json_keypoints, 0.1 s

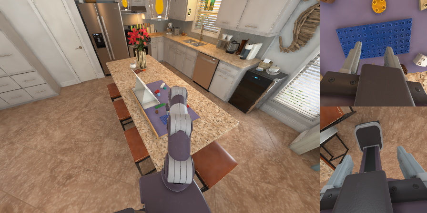R 330 -114 1220, 0 0 -100, 0 -100 0, 94. L 211 700 1004, 1 15 -99, 100 -8 0, 50. Base. Head 76 45. Camera -39 82 1743, 17 69 -71, 97 -24 0
{"right": {"points": [330.5, -113.5, 1340.4, 330.3, -56.6, 1220.4, 330.3, -170.6, 1220.5]}, "left": {"points": [209.6, 681.6, 1122.8, 246.1, 697.4, 1004.4, 176.7, 702.9, 1004.2]}, "base": [0.0, 0.0, 0.000], "head": [1.327, 0.781]}

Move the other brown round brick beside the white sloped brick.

{"right": {"points": [330.2, -113.7, 1340.5, 330.0, -56.8, 1220.4, 330.0, -170.8, 1220.5]}, "left": {"points": [162.3, 709.9, 1123.7, 198.2, 735.4, 1006.8, 128.7, 739.3, 1006.9]}}
